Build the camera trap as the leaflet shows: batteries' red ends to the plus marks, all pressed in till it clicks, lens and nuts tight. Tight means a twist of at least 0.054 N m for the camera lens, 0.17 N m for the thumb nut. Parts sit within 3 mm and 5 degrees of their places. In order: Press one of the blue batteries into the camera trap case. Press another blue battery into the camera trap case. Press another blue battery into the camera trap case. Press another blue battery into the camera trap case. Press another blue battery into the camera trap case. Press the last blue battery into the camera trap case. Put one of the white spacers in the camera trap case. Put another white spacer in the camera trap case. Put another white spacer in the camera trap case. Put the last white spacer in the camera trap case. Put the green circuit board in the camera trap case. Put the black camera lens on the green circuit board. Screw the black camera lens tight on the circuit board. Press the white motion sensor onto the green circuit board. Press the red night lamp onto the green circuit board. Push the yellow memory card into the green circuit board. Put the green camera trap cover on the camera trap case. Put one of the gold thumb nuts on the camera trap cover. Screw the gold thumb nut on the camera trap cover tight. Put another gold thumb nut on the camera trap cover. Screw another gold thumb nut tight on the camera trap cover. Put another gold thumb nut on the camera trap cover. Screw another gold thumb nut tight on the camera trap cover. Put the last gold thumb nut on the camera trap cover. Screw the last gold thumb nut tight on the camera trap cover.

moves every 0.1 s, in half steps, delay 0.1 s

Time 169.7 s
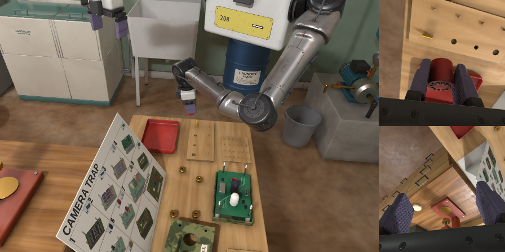C539 R438587468501600502584500445094e411576537 L509671480516599505503505400035e556627425

L564500387495468522500
L564504387493470521500
L564504385491470521500
L564506383491468521500e644480459
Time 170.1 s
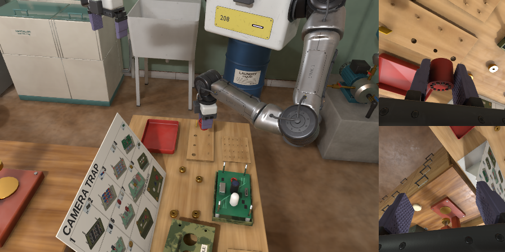C539 R438587468501600502584500445094e411576537 L524671453498600503527503404035e588622404

L562504383490468519500
L562502387488470519500
L562500389488470519500
L563506391488470519500
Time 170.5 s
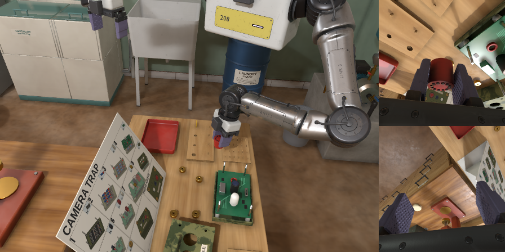C539 R438587468501600502584500445094e411576537 L537671430485599494547502412035e615616399

L557516396488472517500
L544538421489478511500
L528558451493486507500e539498513
L515562480496494503500e515510512
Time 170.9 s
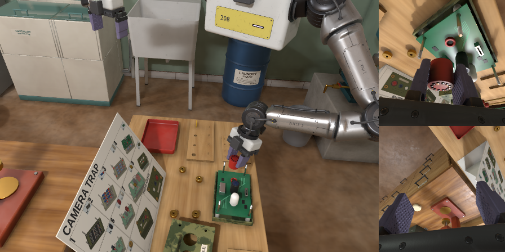C539 R438587468501600502584500445094e411576537 L547678413478596484560501420035e631612400

L507552495498498502500e503516510
L502534500e497514508
L498520502
hold
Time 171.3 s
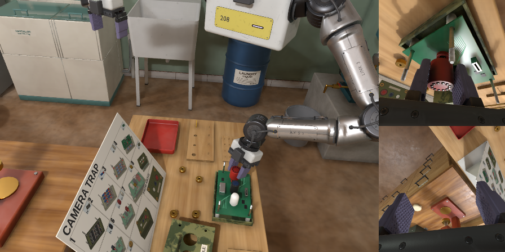C539 R438587468501600502584500445094e411576536 L548686413477596483561500421035e631615402

hold
L500500502
hold
hold
L502504498
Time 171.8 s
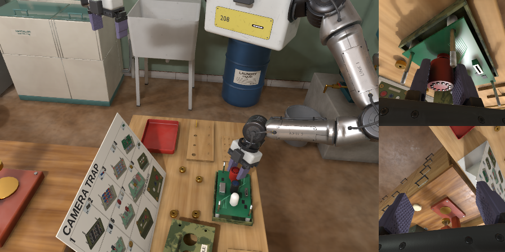C539 R438587468501600502584500445094e411576536 L548686413477596483561500421035e631615402

L502510496498500502500
L502514496
L500516500
L500518498500498500500
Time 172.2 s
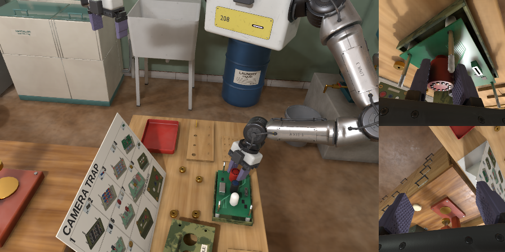C539 R438587468501600502584500445094e411576536 L548688412476595482561500421035e631616402

L500520498
L500516498
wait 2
L500510498500500498514
L500506498500500498507
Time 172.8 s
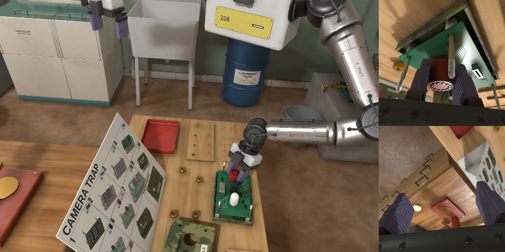C539 R438588468501600502584500445094e411576536 L548689412475595482561501421035e631616403

hold
L498502498
hold
hold
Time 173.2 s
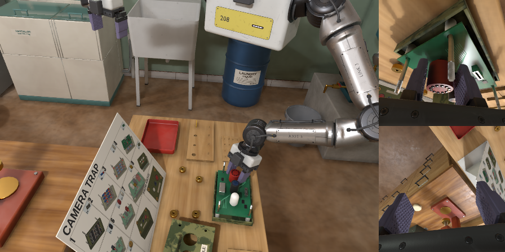C539 R438587468501600502584500445094e411576536 L548690412476595482561500421042e631616403

hold
hold
L500472500
L498444502500500500472
L498428504500504500500
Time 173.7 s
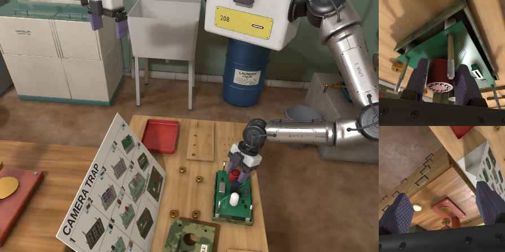C539 R438587468501600502584500445094e411576536 L548686412476595482561500421042e632615402

L492432515502514498500e498472480
L482456550503542494500e474482479
L467484587503568492500e446500481
L456506614503586488500
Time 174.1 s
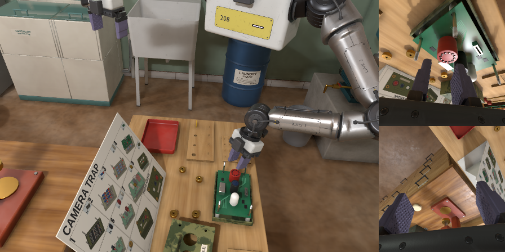C539 R438587468501600502584500445094e411576536 L545675418475596487545500411023e627611398

L451512623503590488500
L454514617501592488500
L458514612499592488500
L459508610497590488500e367510504
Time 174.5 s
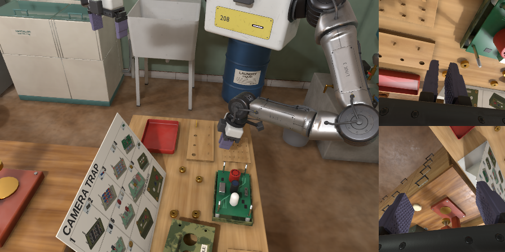C539 R438587468501600502584500445094e411576536 L535677439479598502491500400014e612615397

L456504612495590487500
L456504612493592489500
L457508610493592491500
L455508609491592493500
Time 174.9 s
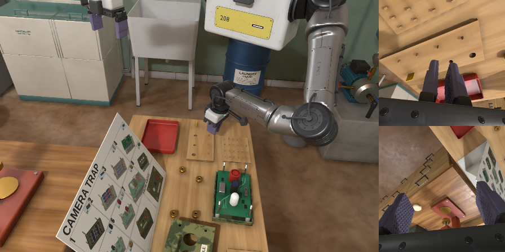C539 R438587468501600502584500445094e411576536 L524679466493599508426500432014e576617403

L451508609491590495500
L453508607490586497500
L460510596490576497500
L474516563492550499500
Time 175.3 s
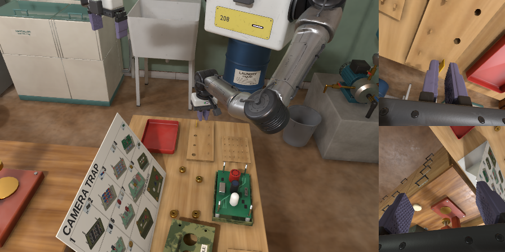C539 R438587468501600502584500445094e411576536 L513681490500600503401500489014e549616419

L486522529496524500500
L497518506500508500500
hold
hold
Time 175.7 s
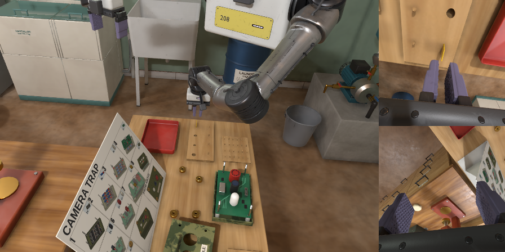C539 R438587468501600502584500445094e411576536 L511684496501600500400501506014e545617424

hold
L500524500
L498548498e503514512
L498554500
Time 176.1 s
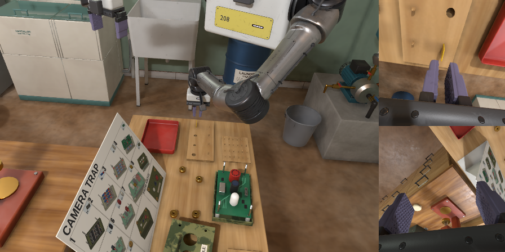C539 R438587468501600502584500445094e411576536 L511687496500600500400500506014e546618425

L498544500
L498534498e513520510
L498528496e517522508
L500516498e513516506
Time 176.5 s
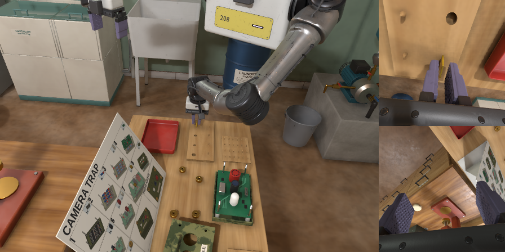C539 R438587468501600502584500445094e411576536 L510696496501600500400501506014e548622427

hold
hold
L500500500500500502486
hold
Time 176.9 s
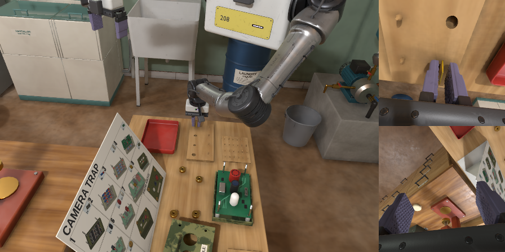C539 R438587468501600502584500445094e411576536 L510697496500600500400500506014e549623427

L498502500
hold
hold
hold
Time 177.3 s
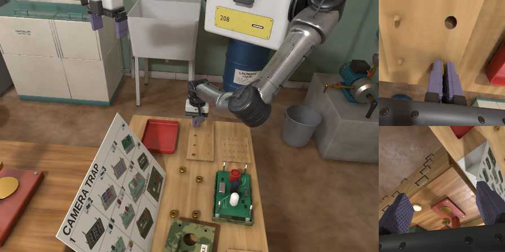C539 R438587468501600502584500445094e411576536 L510697496500600500400500506003e549623427

hold
hold
L498500500500500500500
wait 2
L498470502
L500440502
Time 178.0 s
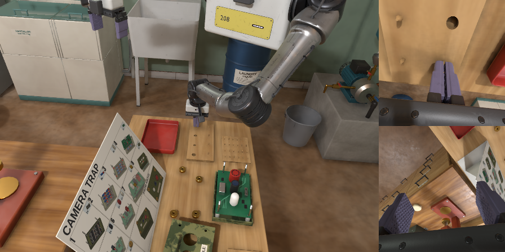C539 R438587468501600502584500445094e411576536 L510697496500600500400500506001e548622427

L501414492
L509410475
L523420444500502500500
L536440416
